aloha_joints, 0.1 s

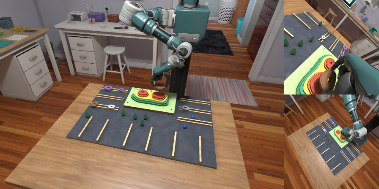R joints 108 23 -119 107 90 -100 163, 479 -107 129, 1 1 -100, 10 -100 0, 36, tips 15 12 125, 15 83 126, 6 44 67, -10 41 60, -22 41 55. Torso joints 614. Camera 1282 -30 667, -78 -17 -60, -21 98 0
[1.892, 0.407, -2.075, 1.873, 1.563, -1.751, 2.853, 0.38, 0.015, 0.012, 0.125, 0.015, 0.083, 0.126, 0.006, 0.044, 0.067, -0.010, 0.041, 0.060, -0.022, 0.041, 0.055, 0.614]

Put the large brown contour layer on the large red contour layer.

[1.884, 0.408, -2.080, 1.872, 1.556, -1.747, 2.855, 0.22, 0.015, 0.017, 0.125, 0.016, 0.078, 0.126, 0.006, 0.044, 0.067, -0.010, 0.041, 0.060, -0.021, 0.040, 0.055, 0.614]
